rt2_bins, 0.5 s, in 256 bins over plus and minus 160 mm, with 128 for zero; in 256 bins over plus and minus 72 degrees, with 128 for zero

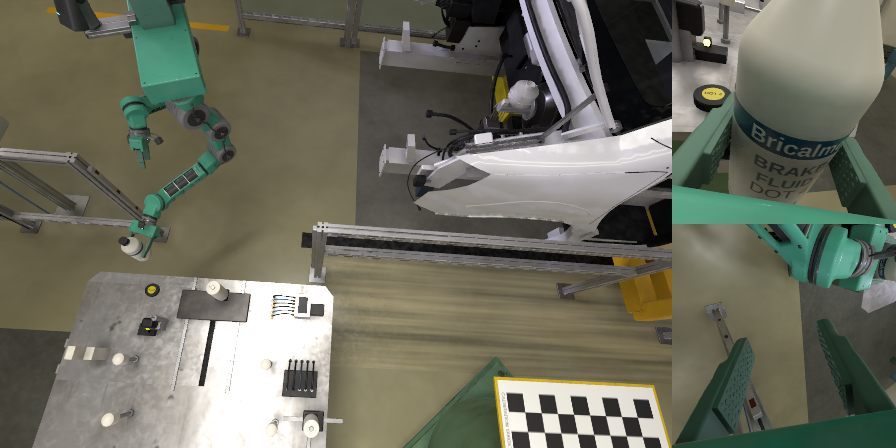R 265 221 264, 27 37 -89, 21 88 43, 58. L 421 547 97, 57 80 -18, 82 -58 0, 70. Base. Camera -165 1204 1562, -19 -33 -92, -94 32 8

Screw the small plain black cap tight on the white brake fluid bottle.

0 140 169 114 109 141 127 113 83 44 117 128 128 121 118 128 128 128
